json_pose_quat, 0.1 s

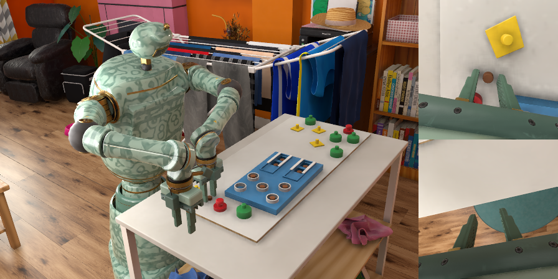R 642 -360 106, 0 0 -100, 100 -1 0, 41. L 520 -122 25, 0 0 -100, 0 100 0, 33. Base. Camera 1309 -978 786, -60 67 -43, 76 65 -6
{"right": {"position": [0.642, -0.360, 0.106], "rotation": [0.000, 0.709, 0.705, 0.001], "gripper": 0.041}, "left": {"position": [0.520, -0.122, 0.025], "rotation": [0.001, 0.001, 1.000, 0.000], "gripper": 0.033}, "base": [0.000, 0.000, 0.000]}

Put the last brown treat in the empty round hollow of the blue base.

{"left": {"position": [0.520, -0.122, 0.026], "gripper": 0.000}}
